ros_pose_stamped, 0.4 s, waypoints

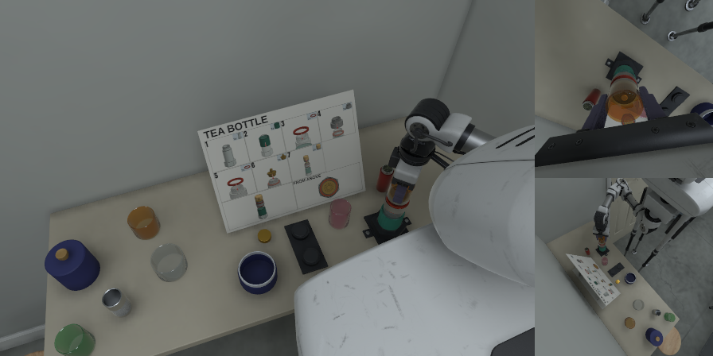R 517 -202 185, 0 0 -100, -64 77 0, 53. Base. Camera 108 250 951, 59 -18 -79, -36 -93 -6
pose: {position: {x: 0.5165, y: -0.2021, z: 0.1853}, orientation: {x: -0.342, y: 0.940, z: -0.001, w: 0.000}}
gripper: {position: 0.0530}
base: {forward: 0.0000, left: 0.0000, turn_left: 0.000}

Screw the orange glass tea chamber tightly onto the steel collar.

pose: {position: {x: 0.5155, y: -0.2007, z: 0.1820}, orientation: {x: 0.106, y: 0.994, z: 0.000, w: 0.000}}
gripper: {position: 0.0434}
